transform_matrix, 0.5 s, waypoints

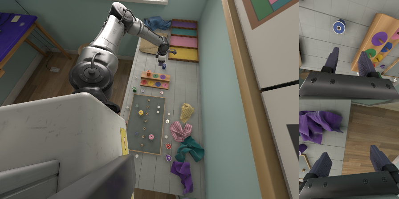R 293 -321 149, 0 0 -100, 0 -100 0, 94. L 386 635 123, 0 0 -100, -26 -97 0, 48. Head 79 69. Camera 171 55 814, 7 35 -93, 98 -20 0
right matrix: 1.000 0.000 0.000 0.293 0.000 -1.000 0.000 -0.321 0.000 0.000 -1.000 0.149; gripper: 0.094
left matrix: 0.966 -0.257 0.003 0.386 -0.257 -0.966 -0.004 0.635 0.004 0.003 -1.000 0.123; gripper: 0.048
head: 1.371 1.201

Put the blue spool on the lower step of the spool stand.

right matrix: 1.000 -0.008 0.000 0.293 -0.008 -1.000 0.000 -0.322 0.000 0.000 -1.000 0.148
left matrix: 0.967 -0.253 0.003 0.434 -0.253 -0.967 -0.001 0.659 0.004 0.000 -1.000 0.079
head: 1.368 1.200
